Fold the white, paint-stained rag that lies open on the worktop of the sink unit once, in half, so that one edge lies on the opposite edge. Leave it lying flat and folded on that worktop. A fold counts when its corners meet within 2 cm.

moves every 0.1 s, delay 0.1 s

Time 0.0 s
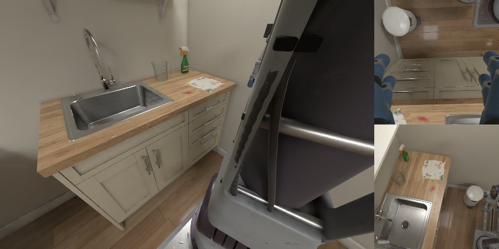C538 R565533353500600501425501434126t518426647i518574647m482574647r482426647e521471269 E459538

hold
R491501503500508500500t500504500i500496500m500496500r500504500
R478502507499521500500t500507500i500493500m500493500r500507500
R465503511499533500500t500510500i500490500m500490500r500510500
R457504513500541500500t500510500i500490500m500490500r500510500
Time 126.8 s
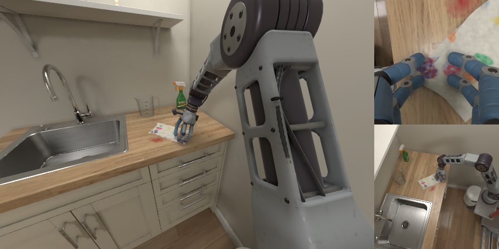C528 R492590393465593487464499593031t518476647i518524646m482523646r482473646e531491317 E486528

Rr500497502
Rr500498502
hold
Rr500498502
R499503500500500500500t500504500i500497500m500497500r500503500
Rt500505500i500495500m500495500r500506500
Rt500505500r500506499
R500502500500500500500r500506500
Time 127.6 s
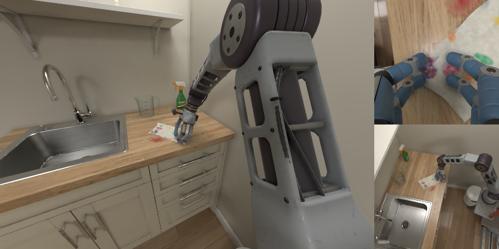C528 R492590392465593487464500593023t518481647i518520647m482520646r482477647e531491318 E486528

Rt500503499i500497499m500497499r500504499
Rt500507497i500491497m500491497r500509497
R499503500t500499500i500499500m500499500r500502500
Rt500498501m500501501
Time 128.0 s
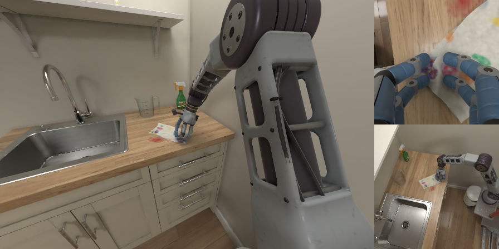C528 R492591392466593487464500593013t518486645i518515645m482515645r482484645e531491318 E486528

Ri500504502m500504502r500498502
Rm500504502r500497503
Rm500505502
R500499500r500496502
R500498500m500505502r500496502
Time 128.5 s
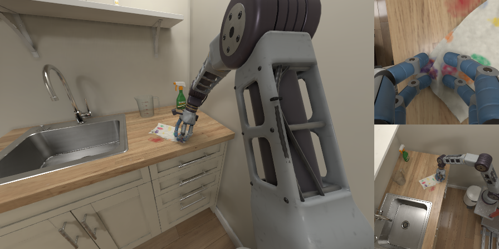C528 R492591392466593487464500593020t518482647i518518647m482517646r482484646e531491317 E486528

R500495500500501501500r500496501
R500489500500503501500m500500499
R501485500500507501500m500498499r500500499
R502485499499512501500r500501499
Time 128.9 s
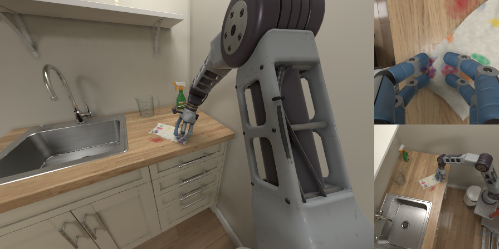C528 R492587392464593488467500594020t518482647i518518647m482520647r482480648e532490315 E486528

R503487499499515501500
R504488498500516501500
R505489497500516501500
R506490496500516501500
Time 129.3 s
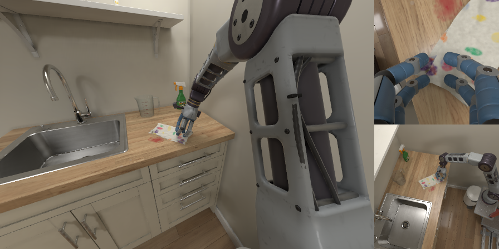C528 R494582392461592495487500599020t518482647i518518647m482519647r482481647e534486309 E486528

R507491495500516501500
R508492493500515501500
R507495494500511501500
hold
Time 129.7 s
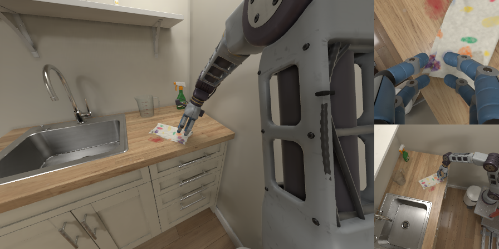C528 R497579390459591504509500600020t518482647i518518647m482518647r482481647e536483302 E486528

hold
hold
R489498504500501500500t500498500i500502500m500501500r500499500
R477496510500503500500t500495500i500505500m500505500r500496500
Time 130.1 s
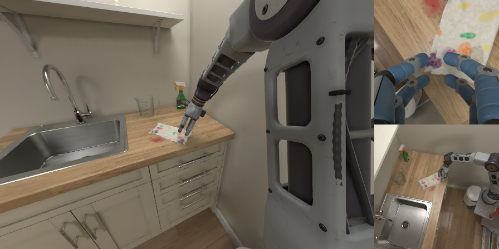C528 R497578390459591505512500599020t518482647i518518647m482518647r482481647e536483302 E486528

R467496514500508500500t500495500i500506500r500495500
R463497516500513500500i500504500
R460498518500517501500
R459499519501518501500
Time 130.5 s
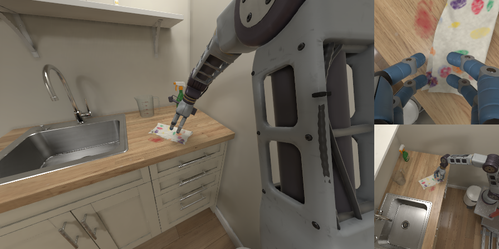C528 R483577396460591510525501597030t518477647i518523647m482523647r482477647e530485305 E486528

R459500519501518501500
R458501518501517501500
R460502518501517501500
R462503517501517500500
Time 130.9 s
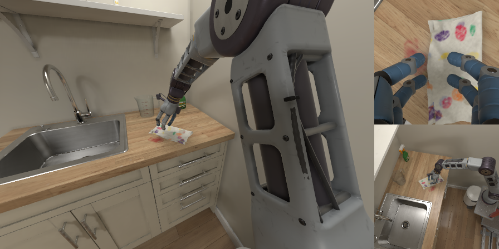C528 R468577403462591519546501589030t518477647i518523647m482523647r482476647e524487309 E486528

R466504515501517500500
R470504514501516501500
R475504512501513501500
R480505509501509500500
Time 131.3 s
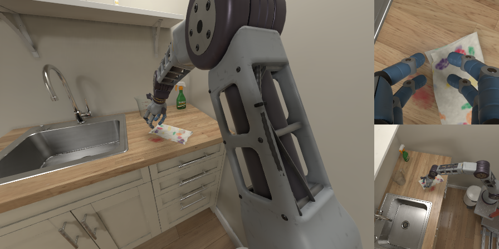C528 R453578410468590529567500574030t518477647i518523647m482523647r482476647e514493314 E486528

R488503505
hold
hold
hold
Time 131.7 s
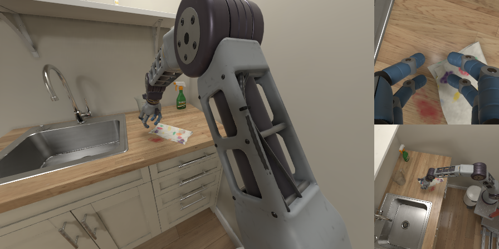C528 R449579412470590531571500570030t518477647i518523647m482523647r482476647e512494315 E486528

R506504509500508501500
R510509517500517501500
R510513515500521500500
R506512506501520500500
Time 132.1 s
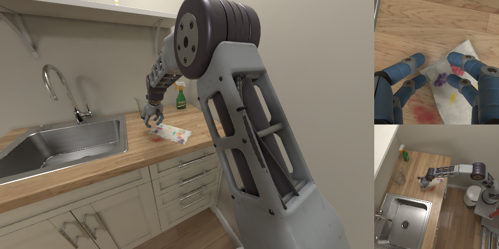C528 R452582417475590536583501556030t518477647i518523647m482523647r482476647e511496317 E486528

R502511501501516500500
R500509500501510500500
R497508499500505499500
R497507498
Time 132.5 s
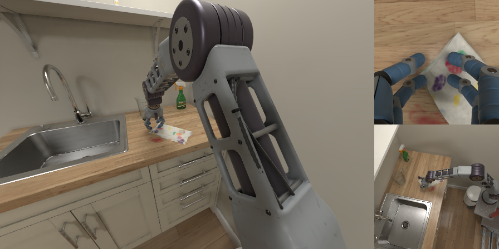C528 R452586417481590540591500541030t518477647i518523647m482523647r482476647e509497317 E486528

R496507498
R497506499
R497506499
R499505500
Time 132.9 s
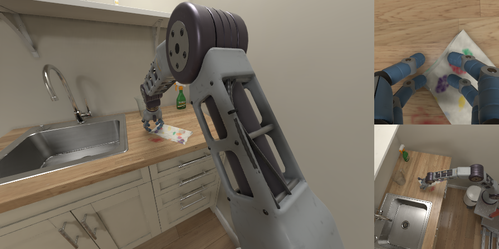C528 R451589417482590540591500541030t518477647i518523647m482523647r482476647e508497317 E486528

hold
R500501500
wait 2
R501499500
R502497500
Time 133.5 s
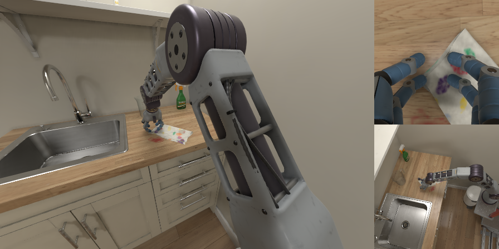C528 R451589417482590540591500541030t518477647i518523647m482523647r482476647e508498317 E486528

R503495501
R503495501501500499500
R504497501
R504499500
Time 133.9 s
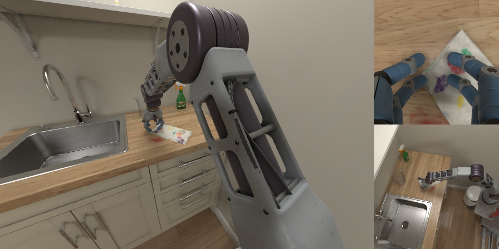C528 R452588417483590541591499541030t518477647i518523647m482523647r482476647e509497317 E486528

R503502501
R500504500
R499506500
R499504499
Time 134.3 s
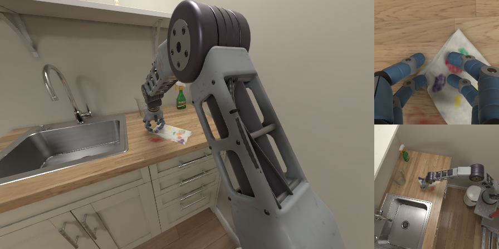C528 R453589417483590541591499541030t518477647i518523647m482523647r482476647e509497317 E486528

R500504500
R500503500
R500503500
R500503500
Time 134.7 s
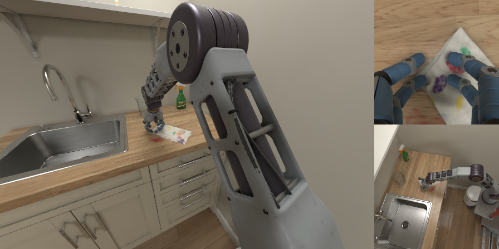C528 R452590417482590541591499541030t518477647i518523647m482523647r482477646e509497317 E486528

R500504500
hold
R500500500
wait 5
R499496499
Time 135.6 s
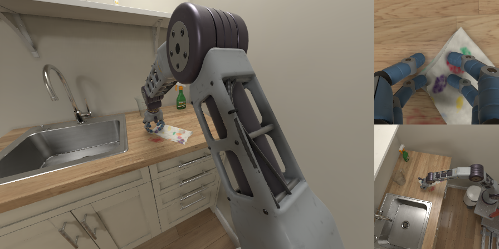C528 R452590417483590541591499541030t518477647i518523647m482524647r482477647e508497317 E486528

R498490498
R500484497
R503483496
R503488496
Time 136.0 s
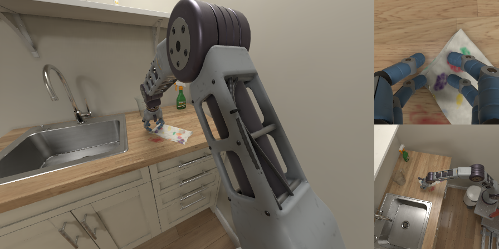C528 R452586416483590541591499541030t518477647i518523647m482524647r482476647e509496316 E486528

hold
R500500500
hold
R501501501500501500500
R504504501500507500500
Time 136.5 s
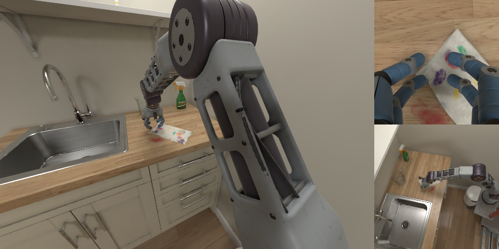C528 R453584415483590541591499541030t518477647i518523647m482524647r482476647e510495314 E486528

R507507502500512500500
R505509501500513500500
R503509500500511500500
R500508499500507500500
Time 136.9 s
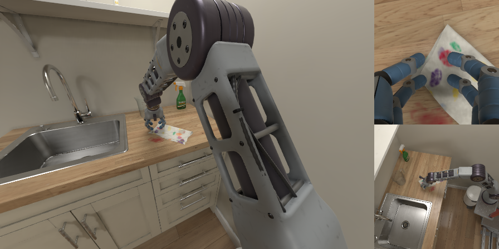C528 R455587416489590543597499525030t518477647i518523647m482524647r482476647e509496315 E486528

R499507500
R497505500
R497503499
R496501499
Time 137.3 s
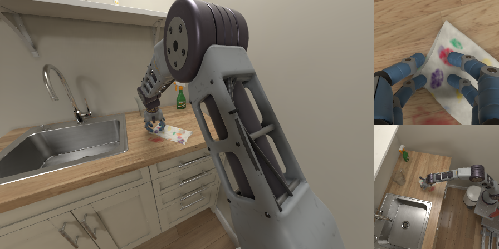C528 R454589416491590543597499523030t518477647i518523647m482524647r482476647e508497315 E486528

R496502499
R498503500500500501500
R500503500499500502500
R501503500
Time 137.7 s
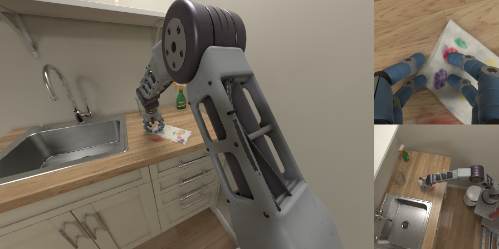C528 R453590415489590543597501523030t518477647i518523647m482524647r482476647e507497316 E486528

hold
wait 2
R500502500500500499500
R500503500
R500504500501500499500
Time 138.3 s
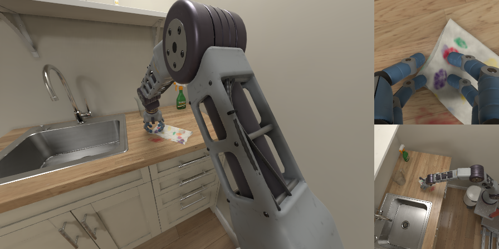C528 R453590415489590543597501523030t518477647i518523647m482523647r482476647e507497316 E486528

hold
hold
hold
Rt500504500i500496500m500497500r500503500
R500504500499500499500t500505500i500495500m500495500r500504500
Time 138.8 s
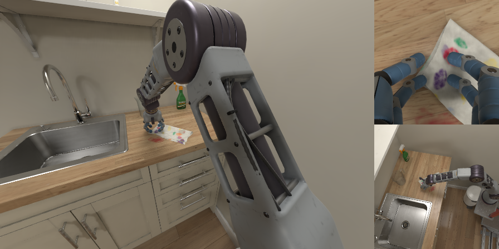C528 R453590415490590543597500523029t518477647i518523647m482523647r482477646e507497316 E486528

hold
R500503500r500504500
Rt500505499i500493498m500494499r500506499
R500504500t500509497i500487496m500488496r500512497
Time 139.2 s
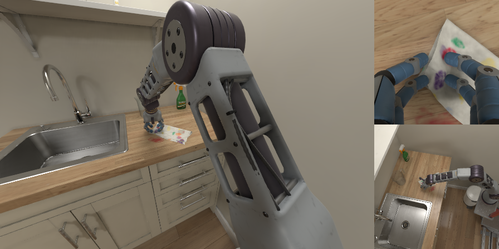C528 R453590415490590542597500523019t518482647i518518647m482519646r482481646e507497316 E486528

Rt500499500i500501500m500499500r500501501
hold
Rm500506503r500494503
Ri500503501m500506502r500493503
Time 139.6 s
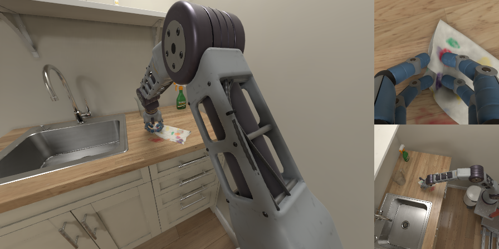C528 R453590415490590543597500523019t518482646i518517646m482515645r482486645e507497316 E486528

Rr500493503
Rm500506502r500493503
Rt500497500i500504500m500509502r500489503
R500503500t500494500i500507500m500512501r500484502
Rm500513501r500483502
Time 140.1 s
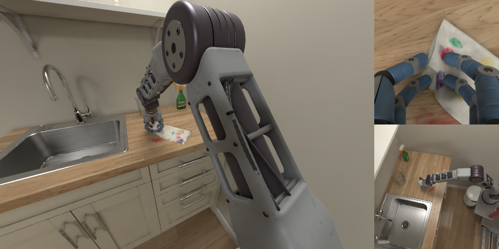C528 R453590415490590542597500523023t518480647i518519647m482519647r482483646e507497316 E486528

R500503500i500504500m500511500r500485501
Rr500488501
Rm500504500
Rm500501500r500493501
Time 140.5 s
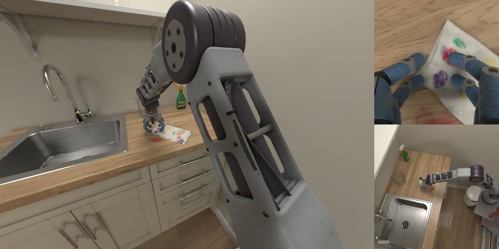C528 R453590415490590542597500523033t518476647i518524647m482530647r482472647e507497316 E486528

R500502500m500499500r500495501
Rm500498500r500496501
R500503500m500497500r500497501
Rm500497500r500499501
Rm500496500r500500501
Rm500496500r500501501
Rr500501501
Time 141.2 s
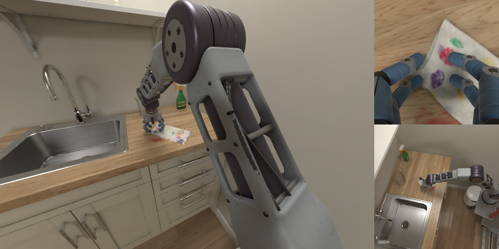C528 R453590415490590542597500523033t518476647i518524647m482526647r482471647e507497316 E486528

Rm500497500r500502501
Rr500503501
Rm500499500r500503501
Rm500501500r500503501
R500498500500500500500r500504500
R500494501
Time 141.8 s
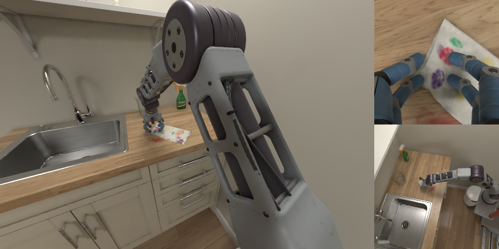C528 R453590415490590542597500523033t518476647i518524647m482524647r482473648e507497316 E486528

R499487499501500499500r500503500
R496480495r500501499
R495479494r500500499
R497489497
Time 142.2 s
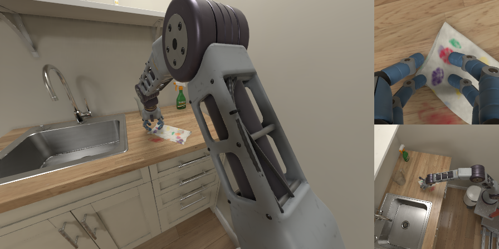C528 R453585414490590543597500523033t518476647i518524647m482525647r482476647e508496314 E486528

R499498499
hold
hold
R501486498500495500500t500497500i500503500m500503500r500496500
R504473496500490501500t500493500i500507500m500507500r500493500
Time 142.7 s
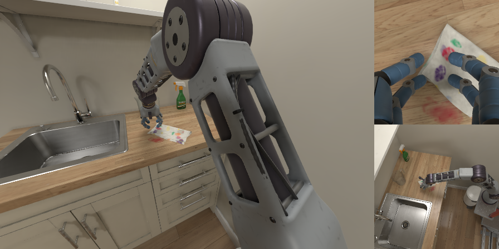C528 R452582413490590543597500523033t518476647i518524647m482525647r482476647e508494312 E486528

R509465492501486501500t500490500i500510500m500510500r500490500
R512468489501484501500t500489500i500512500m500511500r500489500
R517468485501483501500t500489500i500512500m500512500r500488500
R520470483501483501500t500489500i500512500m500512500r500488500
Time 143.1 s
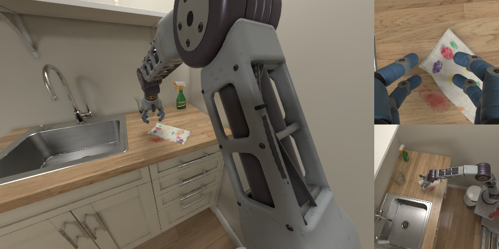C528 R455570410482589542592500540051t518466647i518533647m482533647r482467647e514489307 E486528

R525472481501483501500t500492500r500491500
R527475479501483501500t500495500
R531478478501483501500
R532481477501483501500
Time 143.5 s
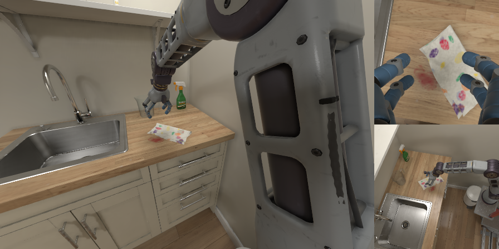C528 R465557401470588537578500563073t518455647i518545647m482545647r482455647e527481294 E486528

R532486479501484501500i500501500
R530490481500486501500
R527494484500490501500
R523497487500494501500
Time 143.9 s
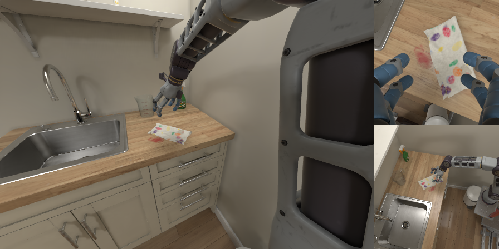C528 R478552393461587531563500578075t518455647i518545647m482545647r482455647e534478286 E486528

R514500492
hold
hold
hold
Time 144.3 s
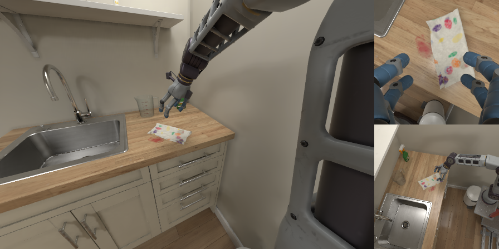C528 R483551390460586530560500580075t518455647i518545647m482545647r482455647e536477283 E486528

hold
hold
hold
hold
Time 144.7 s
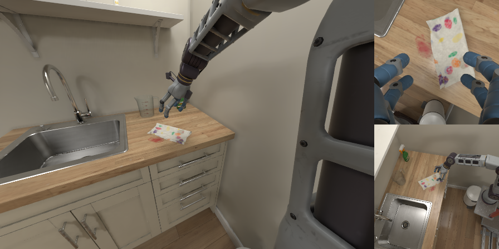C528 R483551390460587530560500580075t518455647i518545647m482545647r482455647e536477283 E486528

hold
hold
hold
hold
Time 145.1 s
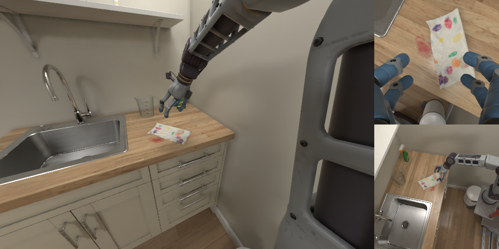C528 R483551390460587530560500580075t518455647i518545647m482545647r482455647e536477283 E486528

done
